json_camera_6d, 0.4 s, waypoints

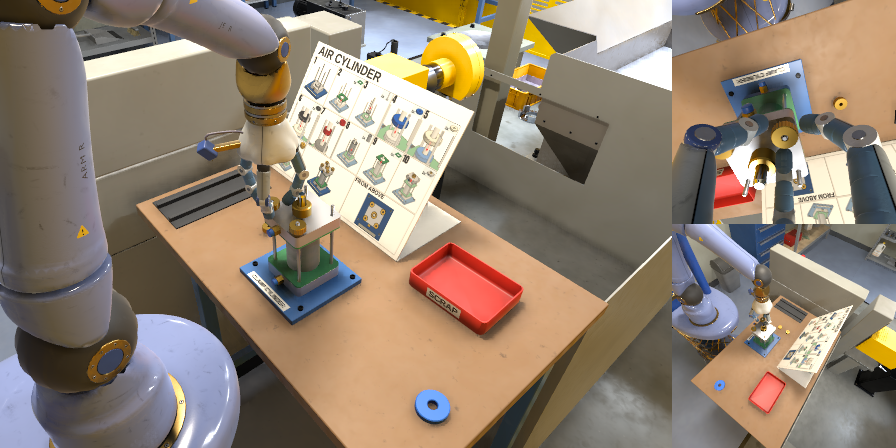R -103 -37 797, -3 77 63, 8 -63 77, 35, tips 0 -26 147, 22 13 147, -22 13 147. Base. Camera 646, 3 -77 -64
{"arm": {"position": [-0.103, -0.037, 0.797], "rotation": [-0.996, -0.075, 0.048, 0.084, -0.631, 0.771], "gripper": 0.035, "thumb": [0.000, -0.026, 0.147], "index": [0.022, 0.013, 0.147], "middle": [-0.022, 0.013, 0.147]}, "base": [0.000, 0.000, 0.000]}

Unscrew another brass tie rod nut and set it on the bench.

{"arm": {"position": [-0.103, -0.038, 0.797], "rotation": [-0.996, -0.073, 0.045, 0.081, -0.631, 0.772], "gripper": 0.025, "thumb": [0.000, -0.020, 0.147], "index": [0.019, 0.010, 0.147], "middle": [-0.018, 0.011, 0.147]}, "base": [0.000, 0.000, 0.000]}
